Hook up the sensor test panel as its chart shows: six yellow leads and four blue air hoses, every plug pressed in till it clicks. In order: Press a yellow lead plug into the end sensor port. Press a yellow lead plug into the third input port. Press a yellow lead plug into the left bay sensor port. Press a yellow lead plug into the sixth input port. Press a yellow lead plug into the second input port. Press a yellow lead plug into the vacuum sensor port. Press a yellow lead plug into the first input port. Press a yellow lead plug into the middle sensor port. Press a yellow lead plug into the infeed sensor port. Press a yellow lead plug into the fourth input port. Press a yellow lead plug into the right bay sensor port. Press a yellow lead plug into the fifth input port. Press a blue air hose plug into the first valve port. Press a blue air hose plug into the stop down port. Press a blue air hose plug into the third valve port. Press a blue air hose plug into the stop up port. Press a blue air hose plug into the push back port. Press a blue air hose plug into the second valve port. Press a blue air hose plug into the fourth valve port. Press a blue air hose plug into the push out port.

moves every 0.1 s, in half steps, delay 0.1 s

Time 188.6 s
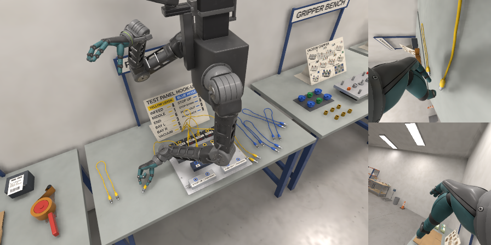C543 R418597438470565430447428456096t515488623i521606624m504606625r487607622e422658531 L419770418478559422596500473014t515473624i515433625m507456573r490460566e526703410

L497542497500498500500
L497538497
L498524499
L500510500
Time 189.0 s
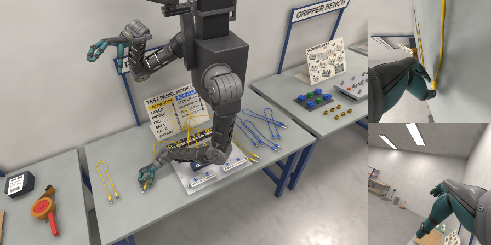C543 R418597438470565430447428456096t515488623i521606624m504606625r487607622e422658531 L418777417479558422597500474014t515474624i515433625m507456574r490460566e522703412

L500502500
hold
hold
Lt500495500i500504500
hold
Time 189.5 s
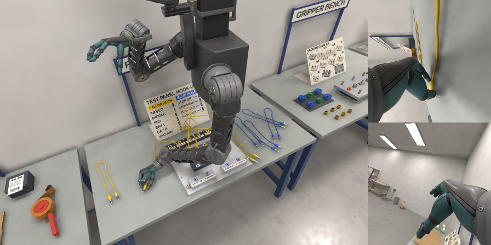C543 R418597438470565430447428456096t515488623i521606624m504606625r487607622e422658531 L418779417479558422597500474014t515473624i515433625m507456574r490460566e522703412

Lt500495500i500504500
Lt500495500i500505500
Lt500496500
Lt500496500i501505500
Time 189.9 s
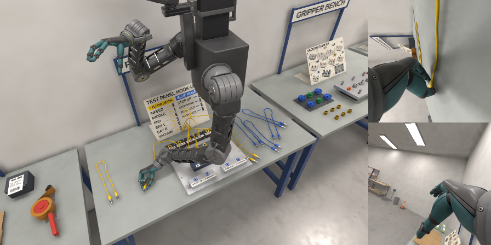C543 R418597438470565430447428456096t515488623i521606624m504606625r487607622e422658531 L419779417479558422597500474004t515467625i515439626m507456574r490460566e522703412

Lt500497499i500503499
Lt501491497i502509497m500501498r500500498
Lt502485494i503515494m500500497r500500497
Lt502483494i503516494m500500497r500500497
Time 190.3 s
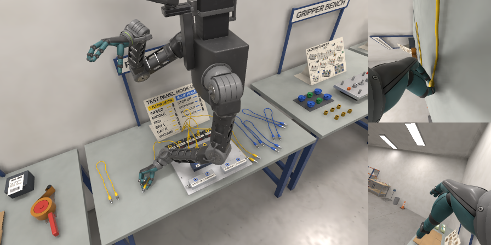C543 R418597438470565430447428456096t515488623i521606624m504606625r487607622e422658531 L419779417479558422597500474002t515466624i516441625m507456573r490460565e522703412

L500502500i502516494m500500497r500500497
Lm500500497r500500497
Lm500500497
Lm500500497r500499497
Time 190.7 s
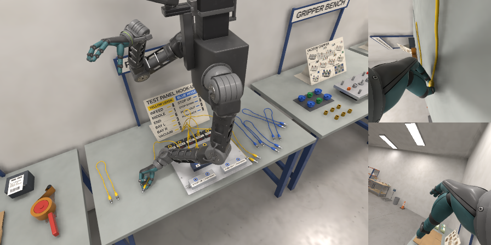C543 R418597438470565430447428456096t515488623i521606624m504606625r487607622e422658531 L418779417479558422597500474001t515465624i516441625m507456569r490459561e521703412

hold
Lm500500497r500499497
hold
L500490500t503480492i504520492m500500497r500499498
L500468500t503479492m500499498
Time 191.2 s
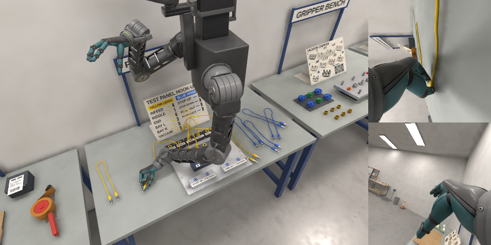C543 R418597438470565430447428456096t515488623i521606624m504606625r487607622e422658531 L418779417479558422597500474001t515465624i516441625m507456565r490458557e522703412

L505442507506500500500i503521491r500499499
L512420516514502496500m500499499e542498467
L522410527522504493500e545494460
L529408536530506489500e546492466
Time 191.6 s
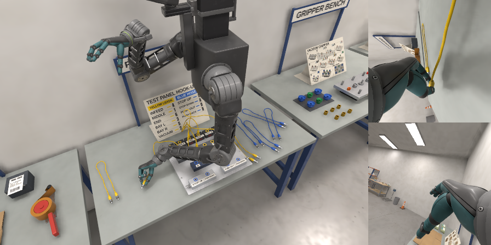C543 R418597438470565430447428456096t515488623i521606624m504606625r487607622e422658531 L420768419479563425596500473001t514464624i516441625m507455563r490457556e528703408

L526430534526506491500e537494479
L514466517514504496500
hold
hold
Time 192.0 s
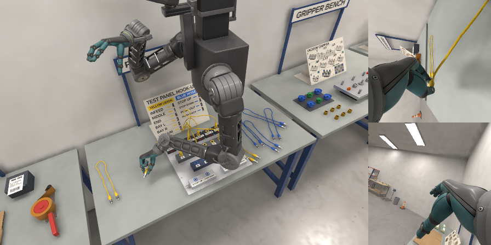C543 R418598438470565430447428456096t515488623i521606624m504606625r487607622e422658531 L425754426480576438595500469002t514465624i516441625m507455563r490457556e535701403

hold
Lt505479492
hold
L502492504503500500500
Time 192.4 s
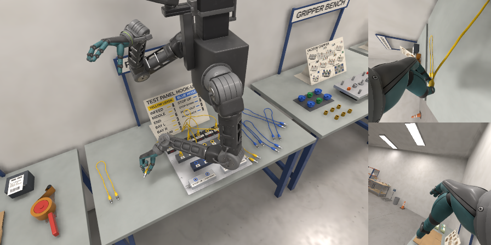C543 R418597438470565430447428456096t515488623i521606624m504606625r487607622e422658531 L425754426480576438595500469002t515465624i516441625m507455563r490457556e535701403

L513466519515502495500
L524440534528506490500
L528432541535508488500
L530438542536508486500
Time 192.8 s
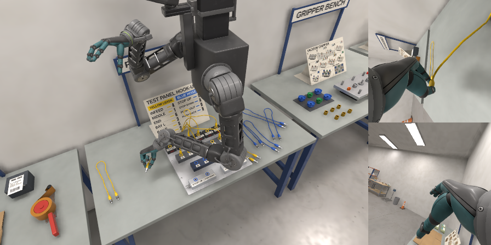C543 R418597438470565430447428456096t515488623i521606624m504606625r487607622e422658531 L429744432483586453594500466002t516465624i516441625m507455563r490457556e538701401

L531446546536508486500
L534452549534508485500
L536462553534508485500
L538472554534508485500
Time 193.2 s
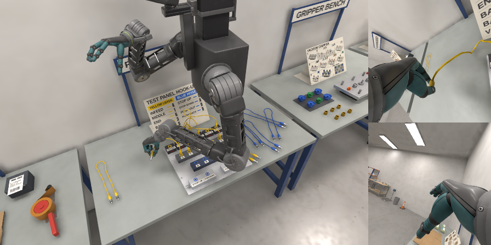C543 R418597438470565430447428456096t515488623i521606624m504606625r487607622e422658531 L437734444490597478592500460002t516465624i516441625m507455563r490457556e541700400

L539484555534508485500
L541492557533508484500
L541498557533508484500
L541502557534508482500
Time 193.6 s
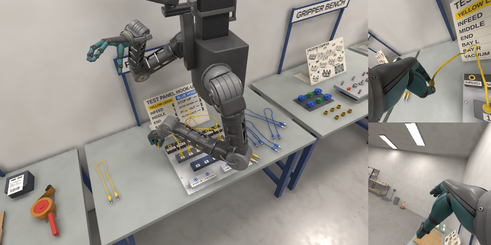C543 R418597438470565430447428456096t515488623i521606624m504606625r487607622e422658531 L445732456500600500589500455002t516465624i516441625m507455563r490457556e543700401

L541504557534508482500
L540504561534508482500
L543504567533508481500t502479492
L543504569533508481500
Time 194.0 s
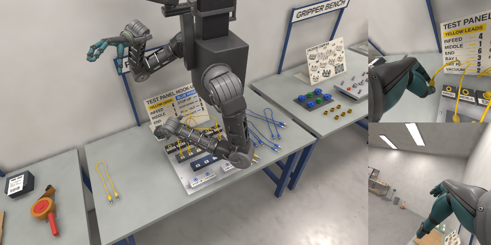C543 R418597438470565430447428456096t515488623i521606624m504606625r487607622e422658531 L455732472515595527586500449002t516465624i516441625m507455563r490457556e547699403

L546512572533508481500
L549528569531508479500
L541558560528508480500
L531582546526506483500
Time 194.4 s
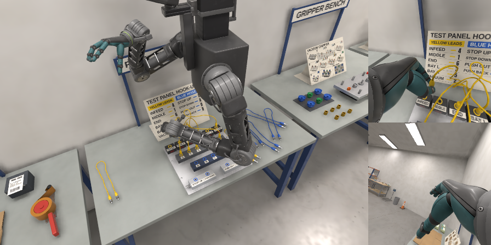C543 R418597438470565430447428456096t515488623i521606624m504606625r487607622e422658531 L465736485529585544583500445002t516465624i516441625m507455563r490457556e549699406

L517588526516504490500
L506584511
L500570503
L500554503
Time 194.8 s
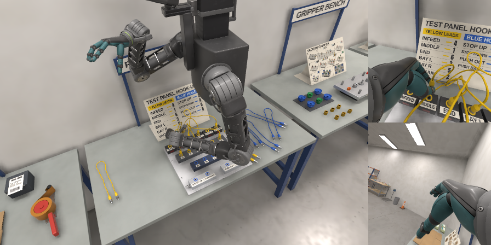C543 R418597438470565430447428456096t515488623i521606624m504606625r487607622e422658531 L468754491536578551582500443002t516465624i516441625m507455563r490457556e546700407

L500532500
L498514499
hold
hold
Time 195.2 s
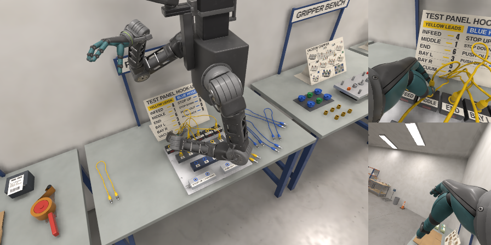C543 R418597438470565430447428456096t515488623i521606624m504606625r487607622e422658531 L468760491535578551582500443002t516465624i516441625m507455563r490457556e545701408

hold
L503504497499500507500
L502508494498500511500
L502510494
L500508497
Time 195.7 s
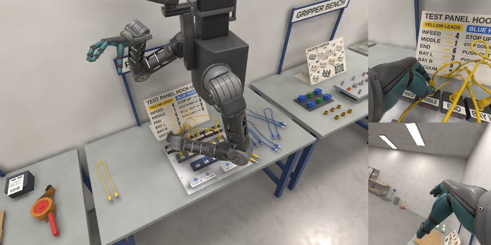C543 R418597438470565430447428456096t515488623i521606624m504606625r487607622e422658531 L468762490532581550582504443002t516465624i516441625m507455563r490457556e546700407

L498512499
L498514499
L500510500
L501506498
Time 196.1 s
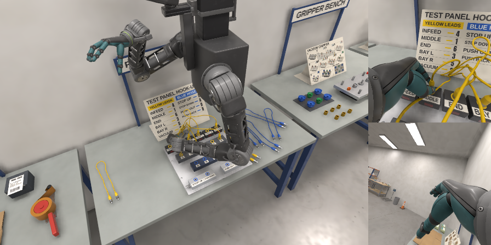C543 R418597438470565430447428456096t515488623i521606624m504606625r487607622e422658531 L468764490531580550582504443002t516465624i516441625m507455563r490457556e545700407

hold
L501504498
L503504500499500502500t502475489i505525488
L503502503495500503500t503467484i506532483
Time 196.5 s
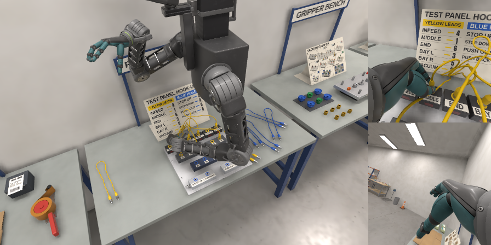C543 R418597438470565430447428456096t515488623i521606624m504606625r487607622e422658531 L468764490531580551582504443002t517465624i516441625m507455563r490457556e545700407

L503502503490500505500t503466483
L505502504491500508500i507533482
L507504501495500509500
L507508498498500509500
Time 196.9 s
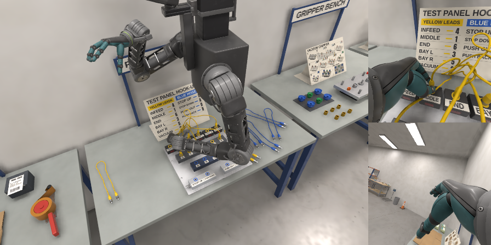C543 R418597438470565430447428456096t515488623i521606624m504606625r487607622e422658531 L468764490528584547582504443001t516464624i516441625m507455563r490457556e547700408

L505512494502500507500
L508518494503500508500
L511524491503500508500
L511528491503502505500e504498493
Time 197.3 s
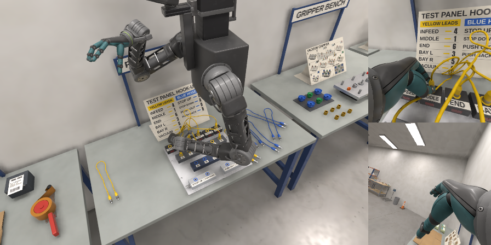C543 R418597438470565430447428456096t515488623i521606624m504606625r487607622e422658531 L469765490522585548581512443001t517464624i516441625m507455563r490457556e549699406

L509530489500502503500e500500497
L509528492
hold
L507516501494500492500
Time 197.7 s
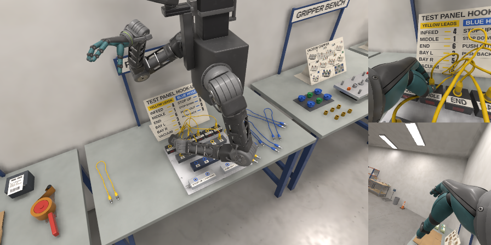C543 R418597438470565430447428456096t515488623i521606624m504606625r487607622e422658532 L468766489520584550581515443000t520462623i516440625m507455563r490457556e549699405

L502508504491500486500
L502506504491500489500
hold
hold
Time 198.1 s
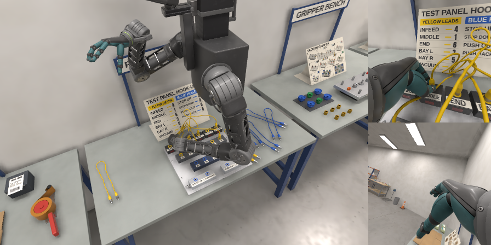C543 R418598438470565430447428456096t515488623i521606624m504606625r487607622e422658531 L468766490525585547582508443000t520462623i516440625m507455563r490457556e548700408

L500500500500500500500
hold
hold
hold
L500500500
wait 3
Lt501469485
L502502501t500473488i506531485m500501501r500500501
L502506501498500499500t498489496i503515494m500500502r500502505
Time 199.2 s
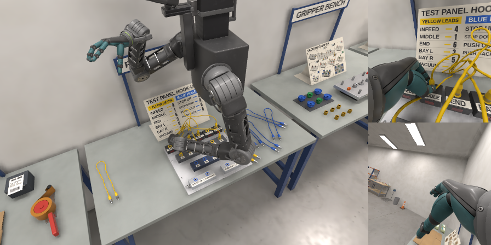C543 R418597438470565430447428456096t515488623i521606624m504606625r487607622e422658531 L468766490525585547582508443000t519462623i516440625m507455563r490457556e548700408

L503508503t496506500i500498499m500503507r500501505
Lt496511501i499493500m499501506r500502507
L504506501t496512501i499492500r500501506
R501500498 Lt497510501i499493501m500500502
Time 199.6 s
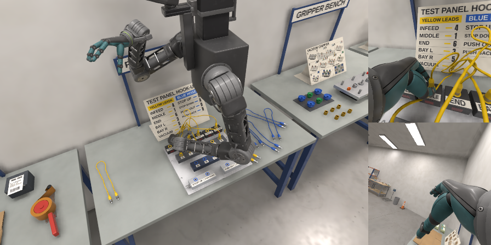C543 R418597438470565430447428456096t515488623i521606624m504606625r487607622e422658531 L469767490525585546582507443008t516469624i515436625m506457569r490459563e548700408

Lt498507500i500498500m500500502
Lm500500502
L497490492t498504501m500500502
L492472482i500501500m500500502
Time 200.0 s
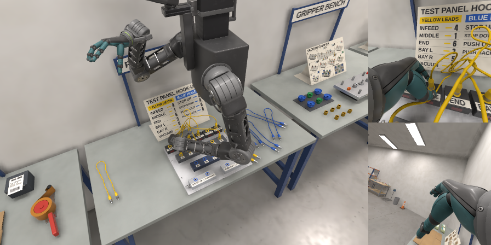C543 R419597438470565430447428456096t515488623i521606624m504606625r487607622e422658531 L469766490525585546582507443017t515476624i515432625m506457572r490460566e548700408

L484454467m500500502
L474442454496498502500t499500500m500500502
L468434443492498503500t499499500
L467430437490496505500t500498500
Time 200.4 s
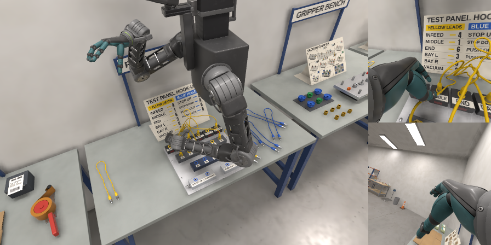C543 R419597438470565430447428456096t515488623i521606624m504606625r487607622e422658531 L465756482524586544582507443017t514477625i515432625m506457574r490460566e549699404

L466432433486494507500
L464436429485494508500t500499500
L463440430483494507500t499500500e495494475
L464444429482492508500e494496479
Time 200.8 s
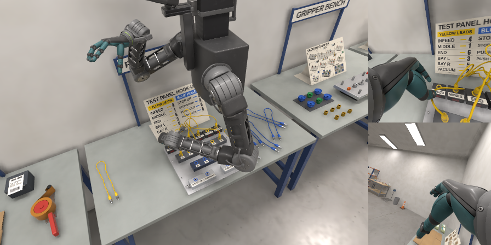C543 R419597438470565430447428456096t515488623i521606624m504606625r487607622e422658531 L457742467517592536584505446015t515475625i515432625m506457574r490460566e549697397

L465444430482492508500t500499500e490496475
L465442427479492508500
L464442426479492508500
L465444424481494507500
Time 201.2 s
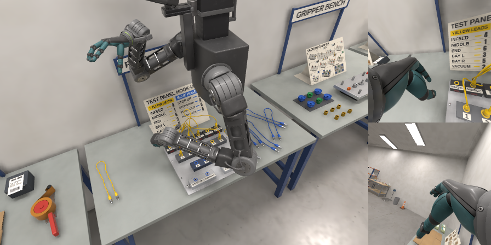C543 R419597438470565430447428456096t515488623i521606624m504606625r487607622e422658531 L449729451509597523587503451014t514474625i515432625m506457574r490460566e547696391

L467446426481494507500
L467444426481494507500
L467444426482494505500
L464442426485494505500
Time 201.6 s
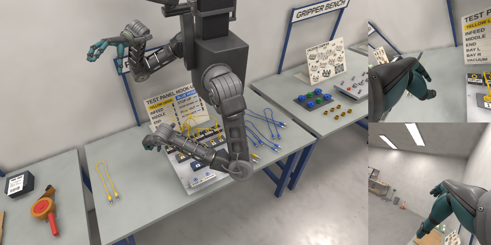C543 R419597438470565430447428456096t515488623i521606624m504606625r487607622e422658531 L441717434503599510589501455014t514474625i515432625m506457574r490460566e541694384

L465446430488494505500
L469452438489496504500e467490477
L479468458492498503500
L489486482
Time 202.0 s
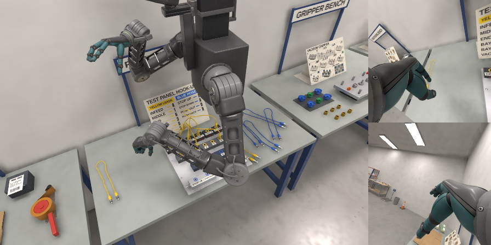C543 R419597438470565430447428456096t515488623i521606624m504606625r487607622e422658531 L434707419500600501591500458014t514474625i515432625m506457574r490460566e534692377

hold
hold
hold
R500504500 L500506500
R500516500e500516500 L500516500e499516502
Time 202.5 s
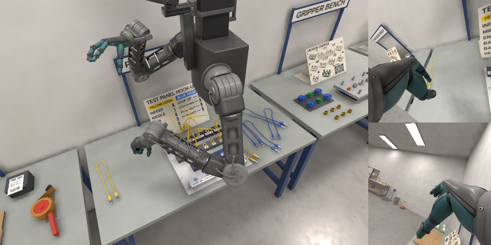C543 R419597438470565430447428456096t515488623i521606624m504606625r487607622e422658531 L433706418499600500591501458014t514474625i515432625m506457574r490460566e532691376

R500530500e498530499 L502530501e497532500
R500542500e500542500 L502542501e498542499
R500550500e503550503 L500550500e503542500
R500554500e505552507 L501554498e503544503
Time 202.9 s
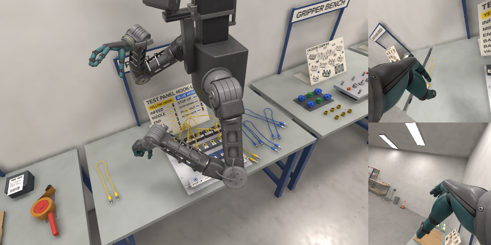C543 R418605438470565430447428456096t515488623i521606624m504606625r487607622e422667532 L434713418499600500591501458014t514474625i515432625m506457574r490460566e533699376

R500548500e502546501 L501548498e502544501
R500544500e500544500 L500544500e499544502
R500542500e500544500 L498544499e497544500
R500542500e500544500 L500544500e497544500
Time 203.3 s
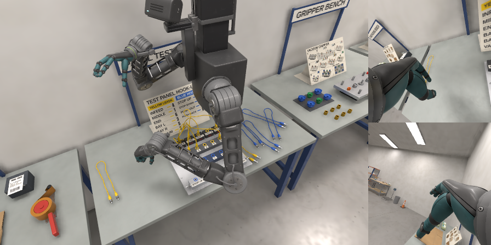C543 R419614438470565430447428456096t515488623i521606624m504606625r487607622e423675532 L434723418499600500591501458014t514474625i515432625m506457574r490460566e533707377

R500542500e500542500 L500542500e497544500
R500542500e500542500 L500540500e497542500
R500538500e500540497 L500538500e496542499
R500528500e495530493 L500528500e493540499
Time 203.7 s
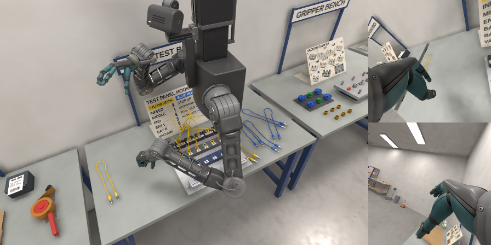C543 R419624438470565430447428456096t515488623i521606624m504606625r487607622e423684532 L434732418499600500591501458014t514474625i515432625m506457574r490460566e533716377

R500514500e495516496 L500514500e493524499
Le497506500
L500500500
hold
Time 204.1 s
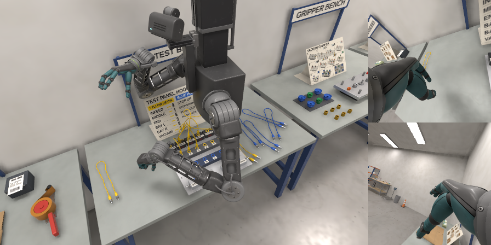C543 R419627438470565430447428456096t515488623i521606624m504606625r487607622e422688531 L433736418499600500591501458014t514474625i515432625m506457574r490460566e532722376

hold
L477502496497492500500
L453504493493484502500
L434498490489476504500
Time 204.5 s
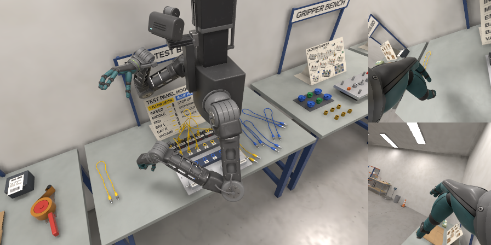C543 R419627438470565430447428456096t515488623i521606624m504606625r487607622e422688531 L432736418499600499592500460014t514474625i515432625m506457574r490460566e531722377

L428492491486470504500
L430488489483468504500
L434484490483468504500
L438480489483466504500
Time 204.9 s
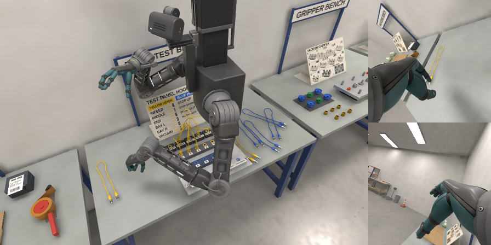C543 R419627438470565430447428456096t515488623i521606624m504606625r487607622e422688531 L417735415498599489598499480014t514474625i515432625m506457574r490460566e517724382

L441478488483466501500
L441478491483468501500
L441478491483468501500
L438482491483466498500
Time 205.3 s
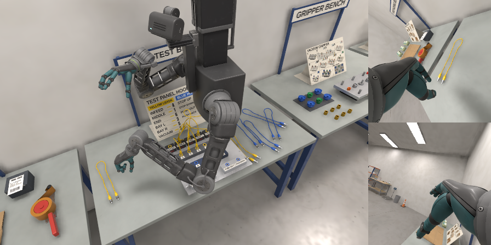C543 R419627438470565430447428456096t515488623i521606624m504606625r487607622e422688531 L404730412501597477600500505014t514474625i515432625m506457574r490460566e501723389

L434488490484466497500e418466524
L426496491484468497500e417454516
L422504485486472495500e422454522
L431516488490480496500
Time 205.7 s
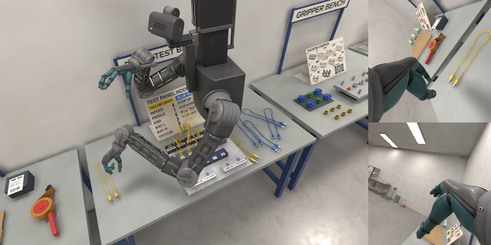C543 R419627438470565430447428456096t515488623i521606624m504606625r487607622e422688531 L390727410511594467596500530014t514474625i515432625m506457574r490460566e483716394

L448524492494488500500
L473520495497494500500
L491512498
L498504499
